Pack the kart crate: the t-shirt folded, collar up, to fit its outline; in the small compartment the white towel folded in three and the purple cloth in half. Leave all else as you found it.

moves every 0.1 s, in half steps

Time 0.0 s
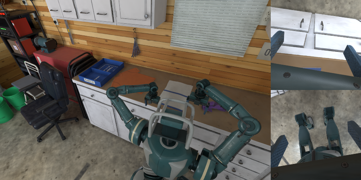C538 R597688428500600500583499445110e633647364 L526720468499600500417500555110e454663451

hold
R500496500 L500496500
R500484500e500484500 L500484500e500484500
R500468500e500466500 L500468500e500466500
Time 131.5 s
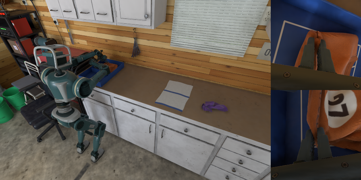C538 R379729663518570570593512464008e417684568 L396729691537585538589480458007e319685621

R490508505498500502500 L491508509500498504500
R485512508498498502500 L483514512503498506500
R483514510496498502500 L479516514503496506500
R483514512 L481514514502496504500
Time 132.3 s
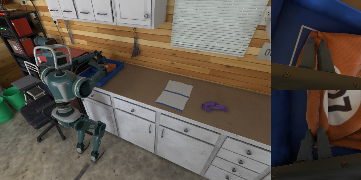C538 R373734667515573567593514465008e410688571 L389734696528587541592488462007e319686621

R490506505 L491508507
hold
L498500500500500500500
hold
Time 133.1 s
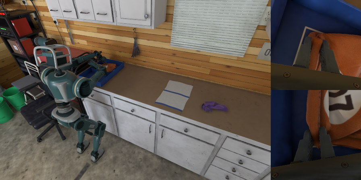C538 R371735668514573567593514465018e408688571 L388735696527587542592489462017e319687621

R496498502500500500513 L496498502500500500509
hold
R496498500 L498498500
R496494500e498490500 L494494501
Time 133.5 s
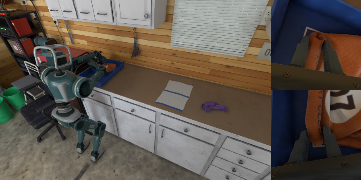C538 R371734668514573567593514465027e408688571 L387735697527587542592489462026e319687621

R492488499500500500503 L490488501500500500503e481488510
R490484499 L490484501
R490482497500500500503 L490482499500500500503
R491474489 L489474493498500498500
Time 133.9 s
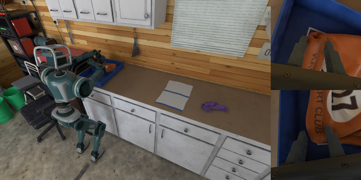C538 R369731668514573567593514465033e407685572 L385731697527587542592489462032e315684623

R490464479500500500503 L489462491497500494503
R489458475 L489456487497500494500
R489456475500500500503 L490456485497500494503
R490456477 L491456487495500494500
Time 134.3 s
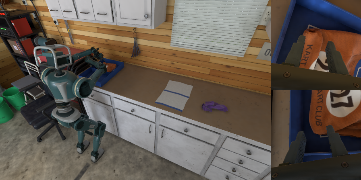C538 R366722662514573567593514465039e409681571 L383722694531586540591484463038e307681626

R495458474498500500506 L489456487495500494507
R514460456492494497500e533468485 L484458482492494497500
R534460438487486491507e555462472 L479462476488488499507
R545462429483484490500e561462466 L477460474488486499500
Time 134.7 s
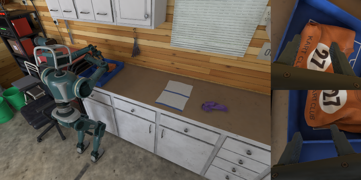C538 R371713652513576563595509470052e417674567 L379713690531588536593480469052e302677627

R547462427483484492507 L475460472486486497506
R545462429483482492500 L473462475486484497500
R547462429483482490507 L475464474486484499507
R547462427481484490500 L475462474486486499500e482472498
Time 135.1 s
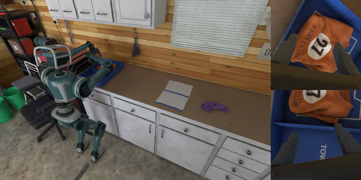C538 R380704636511583555598499482066e429668559 L373705684528591531596476483066e297672627

R545464431481482490505 L475462472486484499505
R543472447483476492500 L473470471486478499500
R539480466483470494505 L474482464486472501505
R538486474483466494500 L474486464486468503500
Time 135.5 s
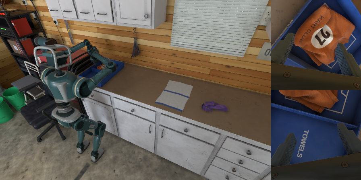C538 R389699626506589546600492502076e438665550 L368699677523594527597476503076e292668627

R538486476483466494504e523494473 L474486462486466503505
R538486474483466494500 L474486462486466503500
R538486474485466493505 L474486462486468503505
R538486474485466493500 L474486462486468503500
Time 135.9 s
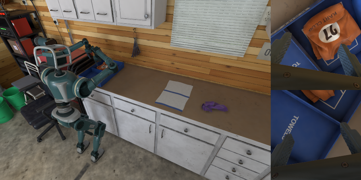C538 R397696620500593536595489528085e442665545 L362695669514596522593479530086e289665626

R538484474483466494505 L474486462488468503505
R538484474483466494500 L474486460486466503500
R538486474485466493505 L472484461486466501504
R538486474485466493500 L474484462486468501500
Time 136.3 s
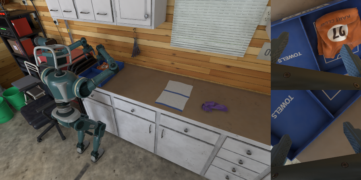C538 R406692614496597524584490553095e445665542 L356692661508598517583484554095e285663626

R538484474485466493505 L474484462486468503505
R538484474485466493500 L474486460486468503500e483484494
R540486474483466494505e501486490 L476486460486468503505e481476492
R540484474483466494500e499472486 L476484460486466503500e481472490
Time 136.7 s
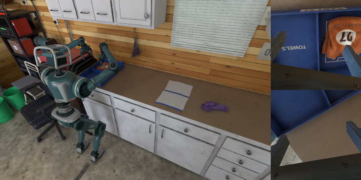C538 R414689609496599511567494574105e446663540 L351689653503600509567492574105e282660625

R540484474485468493505e496462482 L476484460486466503505e479472488
R540484474485466493500e494460481 L474484460486468503500e476472486
R538484476485468493500e492462485 L476486464488470501500e479474488
R525490485491480495500e495476490 L486492477492482501500e485484491
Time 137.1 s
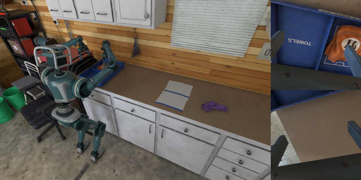C538 R422685603499600500548500588110e445655536 L345686645500600501548499588110e277654622

L495498492496494500500
hold
hold
R494510523500500502478 L515510525504500498490
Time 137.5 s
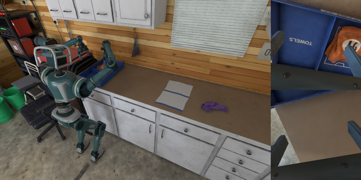C538 R422686603500600500547500588110e445654536 L345686645500600500547499588110e276653622

R491520547502500504460 L529520549510500495480
R492526561502502504460 L537526563512500495500
R492524559503502506460 L535524563512500495470
R490522555505500506460 L534522559513500493500
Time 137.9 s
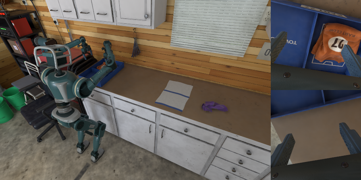C538 R421691616496600501548501588078e440657544 L353691658504600508547491588096e283656623

R490522555504500504460 L536522559513500493470e532508503
R490524557502500504460 L536522561513500493500e532506501
R492524557502500504460 L534522561511500493478
R492524557504500504460 L534524561512500495500
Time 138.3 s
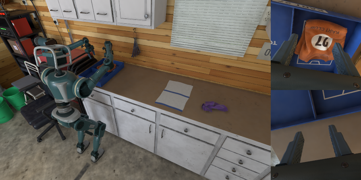C538 R419696628493600503547501588042e432660553 L360696671509598516546481587060e290658624

R491522553504500504460 L534522557512500495500
R495512533502500504463 L520512534510500495500
R497504510 L505502512
L500498500
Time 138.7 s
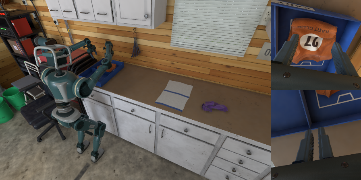C538 R417698634491599504547501588006e426662559 L364698677511597521546476585060e296661624

L502498498500500500500
hold
hold
R485518510502500502500
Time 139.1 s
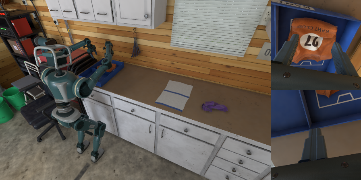C538 R417698634491599505547500588000e426662559 L364698677511597521546476585060e296661624

R468540519507500505500 L500500500
R458550522507500507500e505522506
R460548522507500509500e503522506
R460548522507500509500e499526508
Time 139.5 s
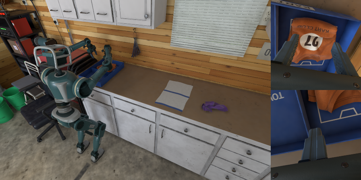C538 R409709639485598510547498588000e427667560 L364698677511597521546476585060e296661624

R460550522507500509500
R460548522507500507500
R460546522507500507500
R462546522507500509500
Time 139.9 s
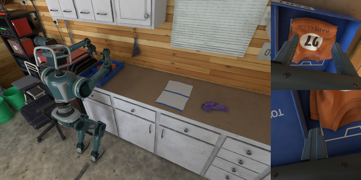C538 R400719644479597515547497588000e425673562 L364698677511597521546476585060e296661624

R464546522507500507500
R476544517504500504500
R485540510
R492536505
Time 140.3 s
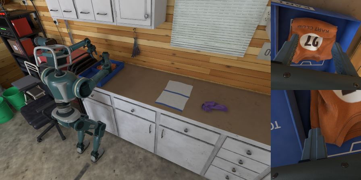C538 R395729647477596517547496588000e424679564 L364698677511597521546476585060e296661624

R494536505
R492536505e494514505
R492536505e494512503
R492536505e494514503
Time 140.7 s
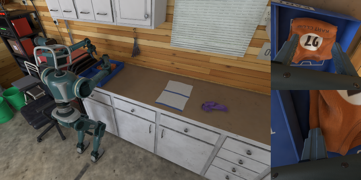C538 R393736648477596517547496588000e422682565 L364698677511597521546476585060e296661624

R494536505
R496522502
R498508500
hold
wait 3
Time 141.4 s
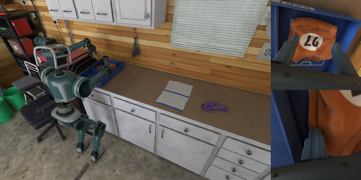C538 R393740648477596517547496588000e421685566 L364698677511597521546476585060e296660624

R500502500
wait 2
R504502502
R510504501
R512504501
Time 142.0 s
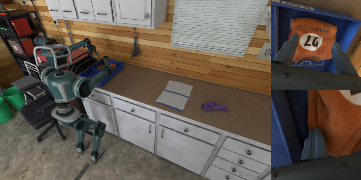C538 R394741648477596517547496588000e422685566 L364698677511597521546476585060e296660624

R514502501
R514502501
R514504503
R514504503
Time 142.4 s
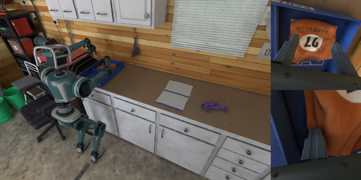C538 R397741649476596517547496588000e422685565 L364698677511597521546476585060e296660624

R512504501
R514506501
R514506501
R514506501
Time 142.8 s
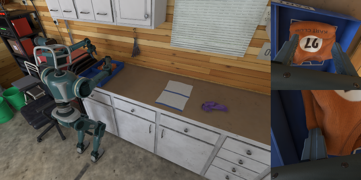C538 R399741649476596517547496588000e422686565 L364698676511597521546476585060e296660624

R514506503
R512506501
hold
R502506500
hold
R500504500
